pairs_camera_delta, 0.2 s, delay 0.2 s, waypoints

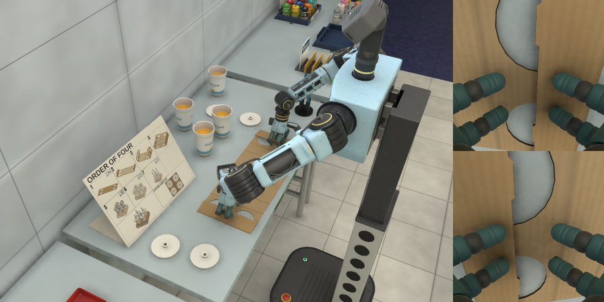R 227 -27 2027, -8 83 55, -47 46 -75, 37, tips 19 -26 111, 19 27 112, -19 27 112, -19 -26 111. L 17 226 1737, 6 67 74, -47 67 -57, 38, tips 19 27 112, 19 -27 111, -19 -27 111, -19 27 112. Base. Camera 1325, 0 -75 -66

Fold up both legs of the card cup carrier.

R: position x=+11 y=-24 z=+10 rotation rx=+4.5 ry=+1.5 rz=-1.7 grip=+1 thumb thumb_x=+0 thumb_y=-1 thumb_z=+1 index index_x=+0 index_y=+1 index_z=+0 middle middle_x=+0 middle_y=+1 middle_z=+0 ring ring_x=+0 ring_y=+0 ring_z=+1 | L: position x=-14 y=+8 z=-25 rotation rx=-4.1 ry=-1.6 rz=+1.8 grip=+2 thumb thumb_x=+0 thumb_y=+1 thumb_z=+1 index index_x=+0 index_y=+1 index_z=+0 middle middle_x=+0 middle_y=+1 middle_z=+0 ring ring_x=+0 ring_y=+0 ring_z=+1 | base forward=+0 left=+0 turn_left=+0.0
